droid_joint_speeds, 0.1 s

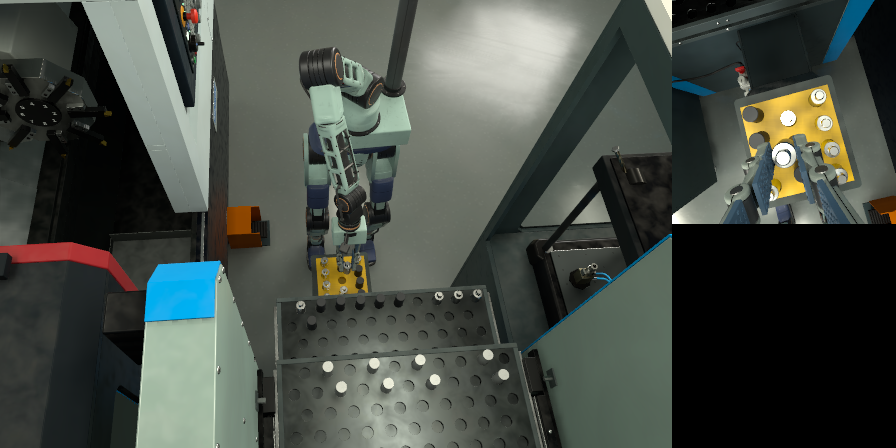R joints 43 35 35 126 -62 18 45, 476 -89 162, 26 -1 -97, -5 -100 0, 24. Torso joints 456. Base. Camera 1144 -276 1723, -46 10 -88, 13 99 4

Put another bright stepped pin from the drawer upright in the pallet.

[-0.80, 0.22, -1.01, -0.03, -0.79, -0.62, 0.87, 0.90, -0.003, 0.000, 0.000, 0.00]
